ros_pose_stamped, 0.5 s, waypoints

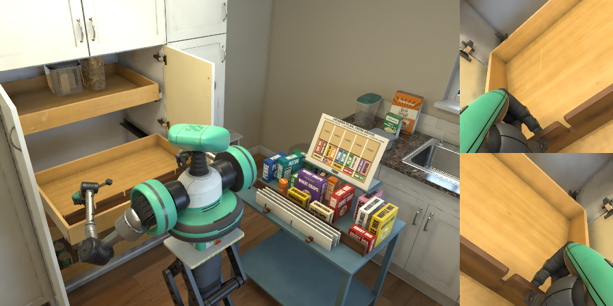R 564 -317 988, 6 -1 -100, 100 0 6, 0, tips 16 39 124, 16 55 125, 6 45 63, -10 43 56, -22 42 51. L 566 243 986, 6 1 -100, -100 -1 -6, 0, tips 15 -39 124, 17 -55 125, 6 -45 63, -10 -43 56, -22 -42 51. Base. Camera -920 740 2153, 62 -60 -50, -68 -73 4
right_pose: {position: {x: 0.5636, y: -0.3167, z: 0.9883}, orientation: {x: 0.707, y: 0.707, z: 0.019, w: 0.024}}
right_gripper: {position: 0.0000}
right_thumb: {thumb_x: 0.0156, thumb_y: 0.0389, thumb_z: 0.1236}
right_index: {index_x: 0.0163, index_y: 0.0547, index_z: 0.1249}
right_middle: {middle_x: 0.0064, middle_y: 0.0451, middle_z: 0.0625}
right_ring: {ring_x: -0.0103, ring_y: 0.0430, ring_z: 0.0556}
right_little: {little_x: -0.0220, little_y: 0.0421, little_z: 0.0506}
left_pose: {position: {x: 0.5664, y: 0.2433, z: 0.9864}, orientation: {x: -0.712, y: 0.702, z: -0.019, w: 0.026}}
left_gripper: {position: 0.0000}
left_thumb: {thumb_x: 0.0154, thumb_y: -0.0390, thumb_z: 0.1235}
left_index: {index_x: 0.0167, index_y: -0.0548, index_z: 0.1248}
left_middle: {middle_x: 0.0064, middle_y: -0.0450, middle_z: 0.0627}
left_ring: {ring_x: -0.0103, ring_y: -0.0432, ring_z: 0.0560}
left_little: {little_x: -0.0221, little_y: -0.0423, little_z: 0.0507}
base: {forward: 0.0000, left: 0.0000, turn_left: 0.000}

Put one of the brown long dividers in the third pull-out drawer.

right_pose: {position: {x: 0.5591, y: -0.3168, z: 0.9703}, orientation: {x: 0.709, y: 0.705, z: 0.019, w: 0.023}}
right_thumb: {thumb_x: 0.0220, thumb_y: 0.0771, thumb_z: 0.1016}
right_index: {index_x: 0.0253, index_y: 0.0180, index_z: 0.1000}
right_middle: {middle_x: 0.0064, middle_y: 0.0451, middle_z: 0.0624}
right_ring: {ring_x: -0.0105, ring_y: 0.0433, ring_z: 0.0555}
right_little: {little_x: -0.0215, little_y: 0.0416, little_z: 0.0509}
left_pose: {position: {x: 0.5679, y: 0.2439, z: 0.9687}, orientation: {x: -0.707, y: 0.707, z: -0.019, w: 0.024}}
left_thumb: {thumb_x: 0.0212, thumb_y: -0.0771, thumb_z: 0.1015}
left_index: {index_x: 0.0244, index_y: -0.0184, index_z: 0.1003}
left_middle: {middle_x: 0.0064, middle_y: -0.0450, middle_z: 0.0632}
left_ring: {ring_x: -0.0104, ring_y: -0.0435, ring_z: 0.0559}
left_little: {little_x: -0.0216, little_y: -0.0418, little_z: 0.0511}
